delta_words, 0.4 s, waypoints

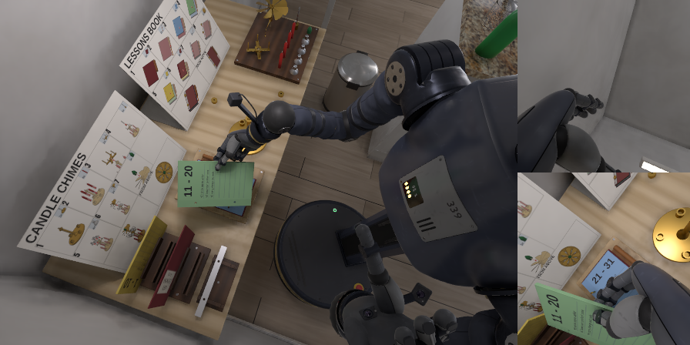R -68 704 297, -57 50 -66, -21 69 70, 0, tips 15 40 124, 22 54 125, 7 54 125, -10 42 56, -22 42 51. L 143 278 12, -30 -70 65, -11 70 70, 96, tips 15 12 123, 21 -106 124, 4 -106 125, -13 -107 122, -28 -104 102. Camera 898, 5 93 37, 100 -6 0

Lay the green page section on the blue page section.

R right 18 down 78 away 69 tipnear 18 cw 18 tipright 8t506537478i497481490m498481488r500500500l501499500 L right 0
